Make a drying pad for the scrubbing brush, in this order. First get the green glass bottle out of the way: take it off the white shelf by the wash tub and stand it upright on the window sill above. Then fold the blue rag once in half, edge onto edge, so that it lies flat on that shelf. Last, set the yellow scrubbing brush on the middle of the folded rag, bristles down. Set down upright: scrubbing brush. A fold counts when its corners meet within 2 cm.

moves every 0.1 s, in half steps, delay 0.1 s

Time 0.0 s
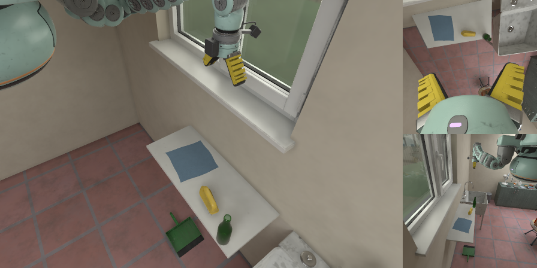C545 R516582393501600500559500419087e486536419

hold
R513514490499506498500
R531536474499516494500e514524473
R542552462498524489500e518546461
R546560457497526488500e517548459
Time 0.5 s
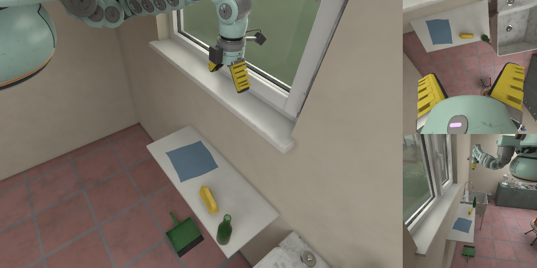C545 R521587389503600499552498415087e487538416

R535546469498520489500
R517520485
hold
R500500500
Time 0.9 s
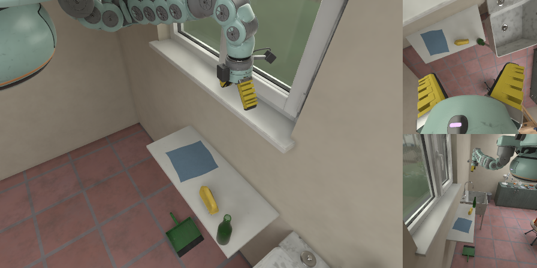C545 R527595384508600498542494409087e490544410

hold
hold
R502502496497502499500
R504504488494502499500
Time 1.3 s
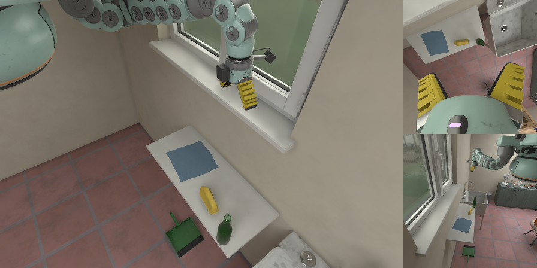C545 R527595384509600497541493409087e490544410

R505506478490502499500
R507508470486504499500
R507510463480504498500
R509512457477502498500
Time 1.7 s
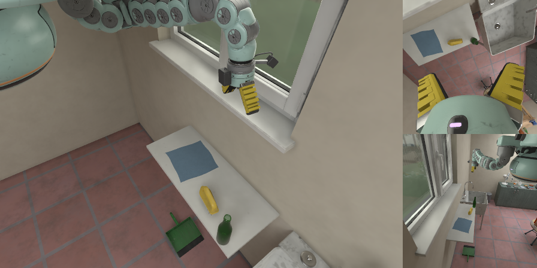C545 R528597378510599486539484409087e491547409

R510514452475504497500
R512518448472504496500
R513522445470502497500
R513526445467498497500e502558492
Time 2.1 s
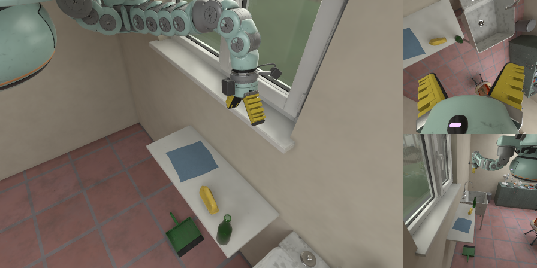C545 R531601367511594467537465414087e492554408

R512530443467498497500e500562488
R512538448467496497500e496564490
R513542452468494494500e490568492
R509552457471490495500e485576488
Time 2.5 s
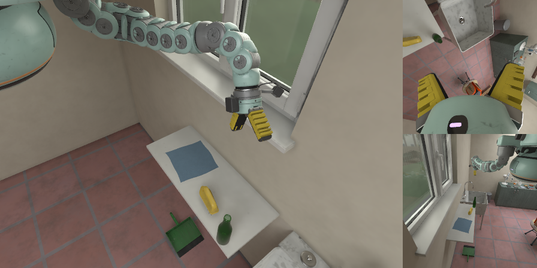C545 R534607357513585448538447424087e492564406

R507560463474488495500e482580485
R502570468476488496500e474584485
R500578477480486494500e467586488
R498582485487488487500e458586486
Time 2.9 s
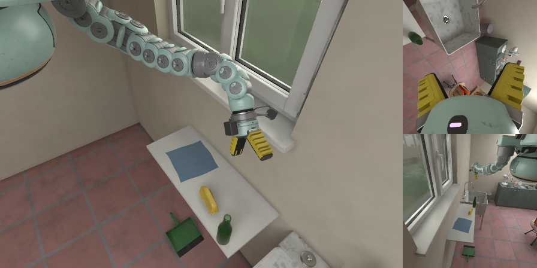C545 R535621349521573435541433438087e489580403

R496580493499494475500e451582481
R497576502511500460500e444576478
R493572507520508452500e435574479
R488566515525512449500
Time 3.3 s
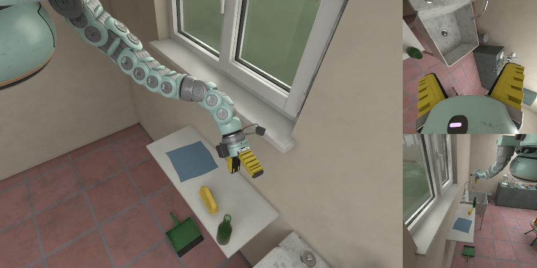C545 R534638348537568437528427437087e479596399

R482562520530512449500
R477554524532514450500
R474542523533518451500
R475532525534520453500
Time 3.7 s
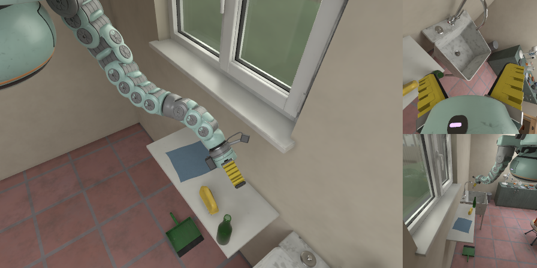C545 R529651353557564448490443419087e462612397

R473524521534520456500
R472516520530520458500e450536519
R473510514528520462500e457530522
R474504511527520464500
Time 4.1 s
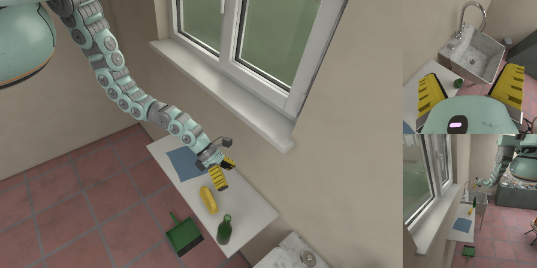C545 R524655357566558453466467412087e453618400

R478498506522518467500
R478498506520516471500
R482496504514512477500
R489494502511510484500
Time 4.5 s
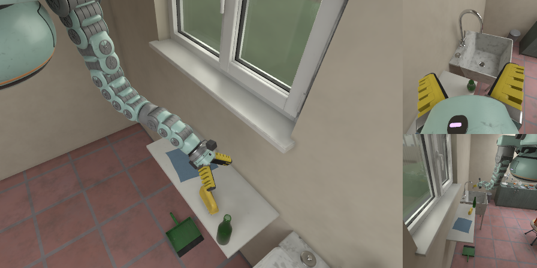C545 R518654358572550452449492414087e446623404

R491498501507508489500
R493500500504504495500
R497502499502500499500
hold
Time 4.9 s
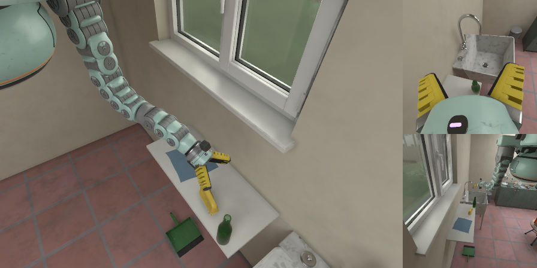C545 R517653358574547452445500416087e444624406

hold
hold
R498502501
R498506501e500506500
R500516500e500516500
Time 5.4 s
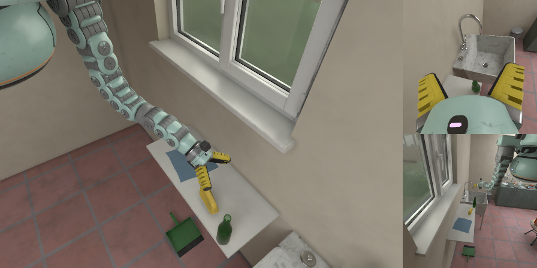C545 R517654358574547452446500416087e443624405

R500526500e500526500
R500534500e500534500
R500540500e500540500
R500548500e500544500
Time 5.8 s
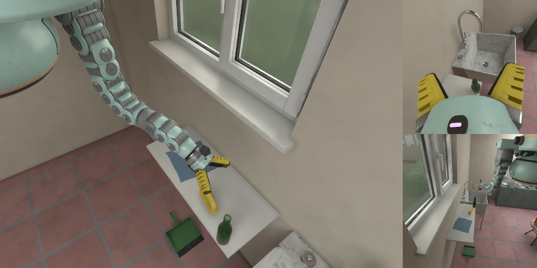C545 R517660358574547452446500416087e443629405

R500552500e502544499
R500546500e500542500
R500538500e500540500
R500538500e500540500
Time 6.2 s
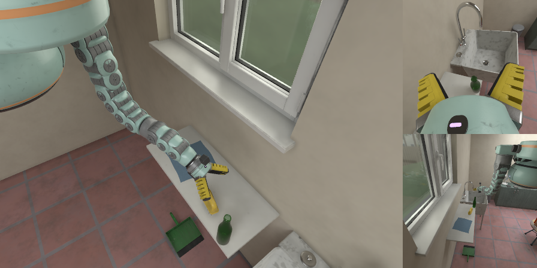C545 R517671358574547452446500416087e444639405

R502538499e500540500
R500540500e500542500
R500542500e500542500
R500540500e500542500
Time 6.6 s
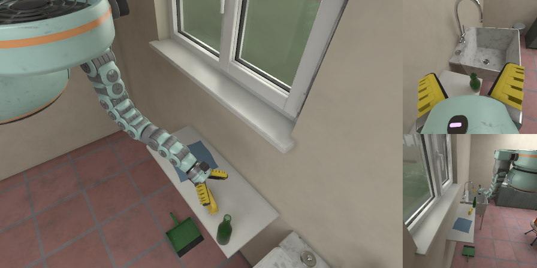C545 R517681358574547452446500416087e444650405

R500540500e500542500
R500542500e500542500
R500542500e500542500
R500540500e500542500
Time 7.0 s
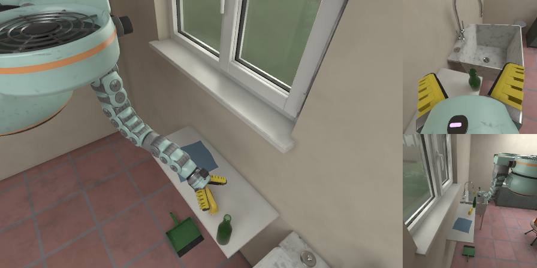C545 R517689358574547452446500416087e444657405

R500542500e500542500
R500542500e500542500
R500542500e500542500
R500542500e500542500
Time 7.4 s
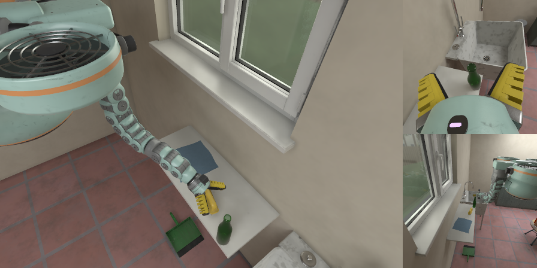C545 R517699358574547452446500416087e444668405

R500540500e500542500
R500540500e500542500
R500542500e500542500
R500542500e500542500
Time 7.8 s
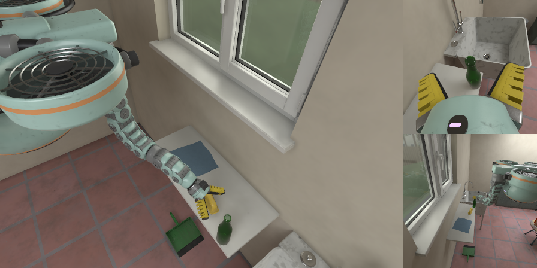C545 R517708358574547452446500416087e444678405

R500538500e500540500
R500534500e497538499
R500526500e497534499
R500516500e498522501
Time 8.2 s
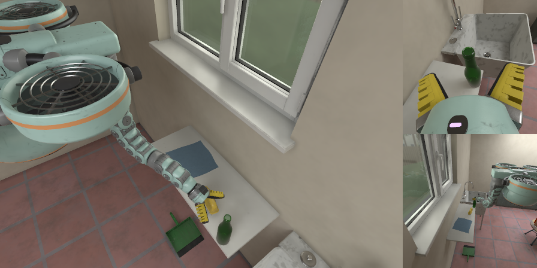C545 R517716358574547452446500416087e443686405

hold
hold
R502504499500500500463
R514512489
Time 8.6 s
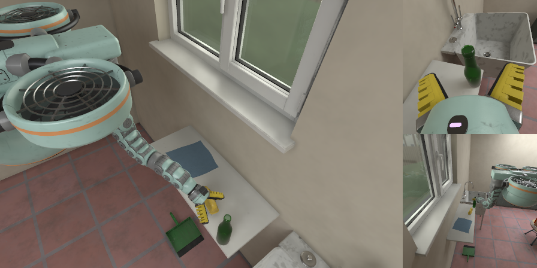C545 R517716358574547452446500416087e443687405

R531522478
R541522472
R541522472
R536518475
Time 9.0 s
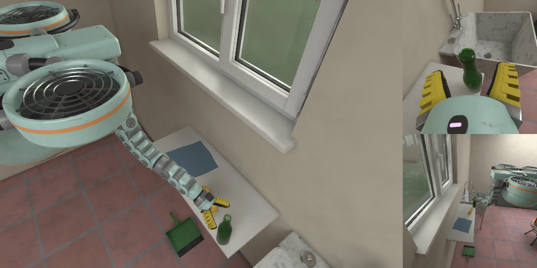C545 R524721353574546452446500416072e450685401

R530514479
R517510489
hold
hold
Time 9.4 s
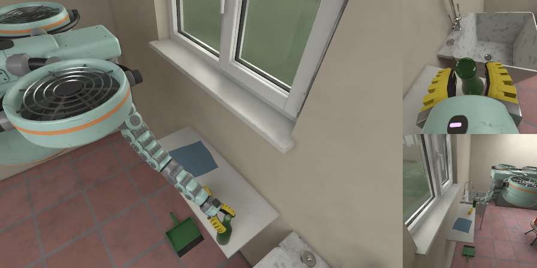C545 R529724350574547452445500416052e459681395

R500498500502500499460
R500498500502500499460
R500500500500500500460
R500502500500500500460
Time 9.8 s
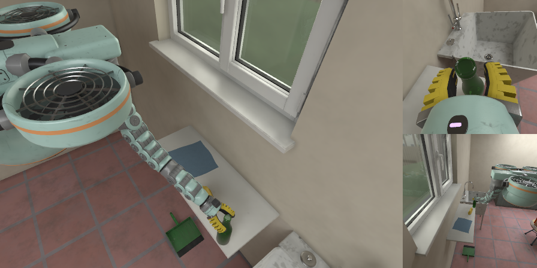C545 R529723350574547452445500416046e459681395

R500502500500500500460
R500500500500500500466
hold
hold
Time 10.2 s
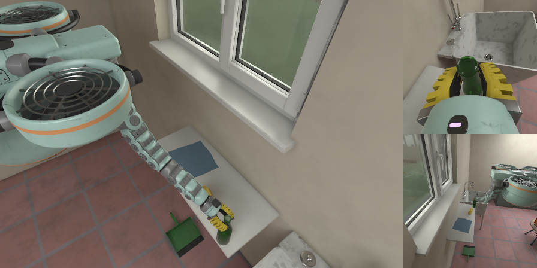C545 R529723350574547452445500416030e459681395

hold
hold
R503474501500498500500
R505446504500494500500
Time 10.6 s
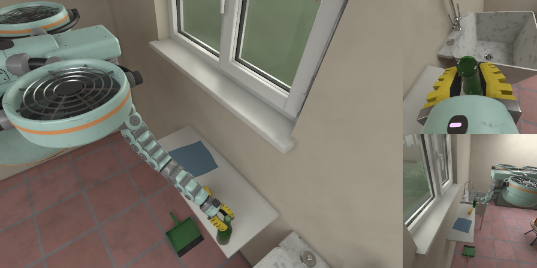C545 R529723350574547452445500416030e459681395

R510420505499492498500
R514404508499490498500
R515396509497488499500
R517392513499486498500
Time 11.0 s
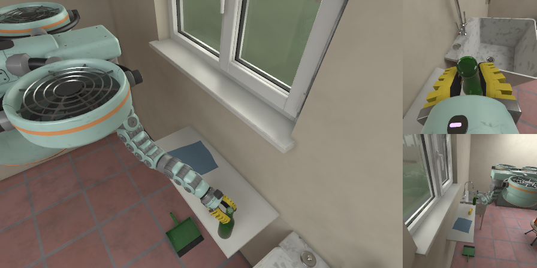C545 R530706352576548457451500413030e455680396

R521390515499486498500
R522390517499486498500
R524392520499486498500
R523392521499488498500
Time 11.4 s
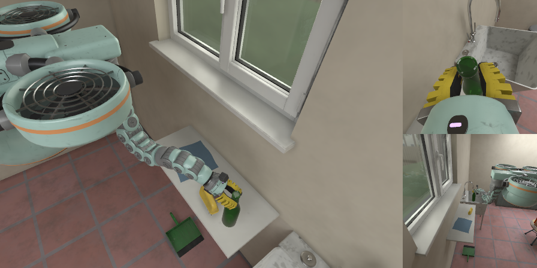C545 R534683356581547464460500409029e456673394

R523394526500488500500
R524394527500488500500
R525394529499486498500
R524394532499486498500
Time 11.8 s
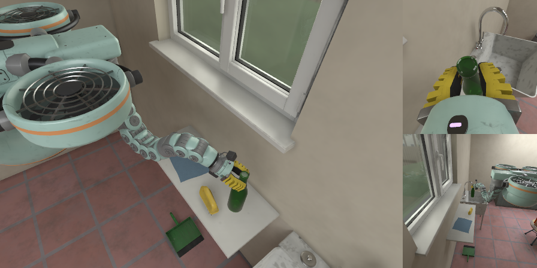C545 R539659362584547473469500405029e465659390

R524396535502488499500e537432487
R526398538502488499500
R526398543499486498500
R526402545499486498500
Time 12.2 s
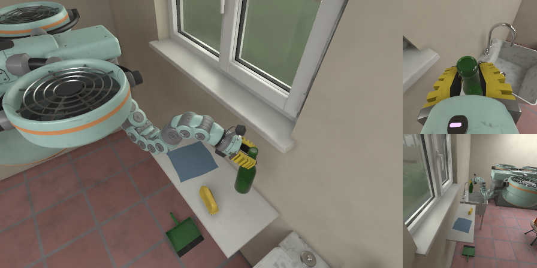C545 R544637371586547481479500402029e474644389

R528406549500488500500
R528410553500488500500
R530412557499486498500
R531418561499486498500
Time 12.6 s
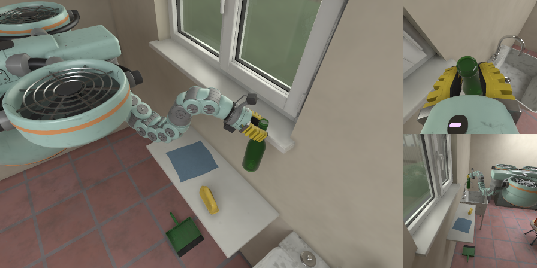C545 R549620381587547489487500401029e481631391

R535422568501486497500
R538432573502486499500
R542444580500488500500
R546458587499488498500
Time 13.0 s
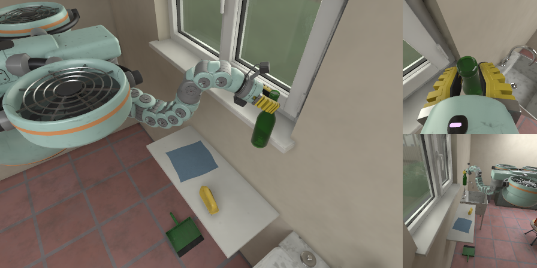C545 R558603398588548499499500400029e490612402

R548472590501486497500
R550486589499486498500
R543498577499490498500
R531516558500492500500
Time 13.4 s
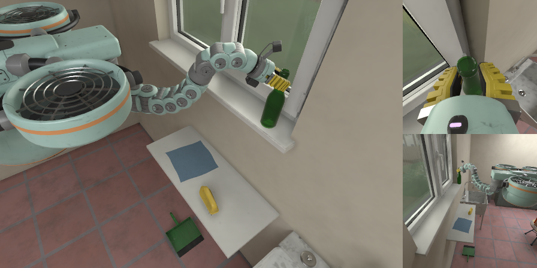C545 R569599417588547507509500400029e495606414

R518524533
R508530514
R501524502
hold
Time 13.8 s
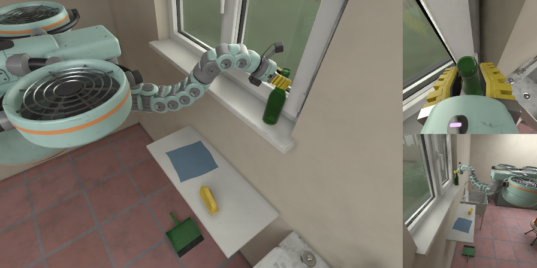C545 R571604422588547509510500401029e496608417

hold
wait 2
R500500500
R500504500
R500508500
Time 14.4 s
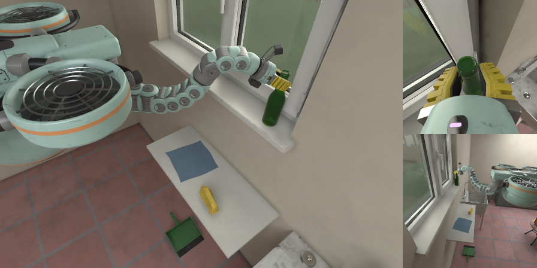C545 R571605422588547509510500401029e496610417

R500510500
R500508500
R500508500
R500508500
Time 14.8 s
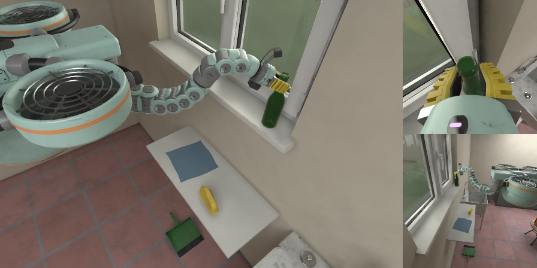C545 R571608422588547509510500401029e496613417

R500510500
R500498500
hold
hold
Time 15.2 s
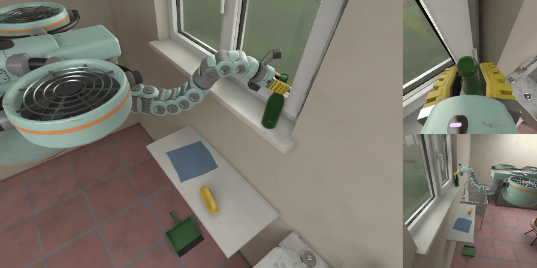C545 R571608422588547509510500401029e496613417

hold
hold
hold
R500500500500500500532
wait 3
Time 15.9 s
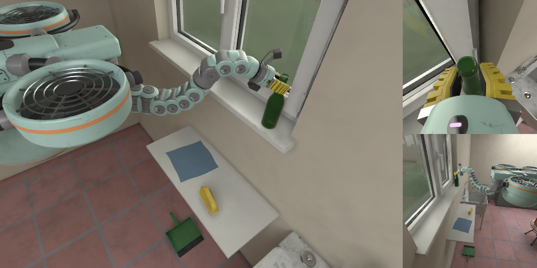C545 R571608422588547509510500401029e496613417

hold
hold
hold
hold
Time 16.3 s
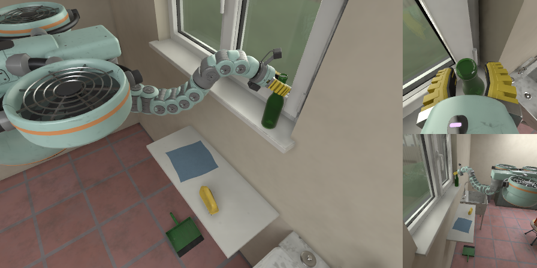C545 R571608422588547509510500401056e496613417

hold
hold
R473484498
R447474495500498500467
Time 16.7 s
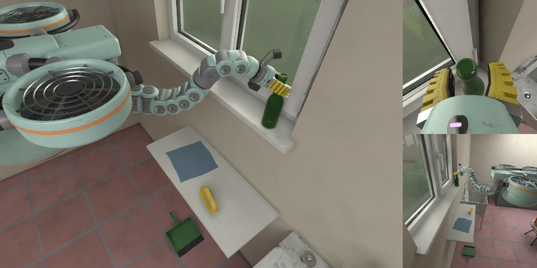C545 R568607422588547509510500401058e495613417

R446496493497490502500
R459526495491480505500
R467558497488472507500
R471584499485470509500
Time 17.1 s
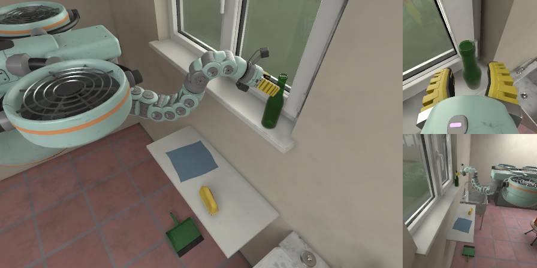C545 R559608420586548515520496402056e492617413

R466596502486468511500
R460598508485468514500
R455596511485470514500
R455596514483472515500
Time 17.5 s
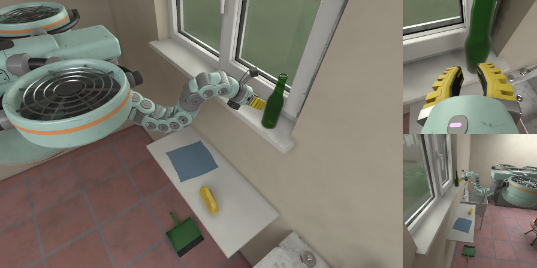C545 R551628421577557528542487410027e488630408

R454596517484474517500
R453594519485474518500
R452594521484474519500e475548497
R450592522484476519500e471544487
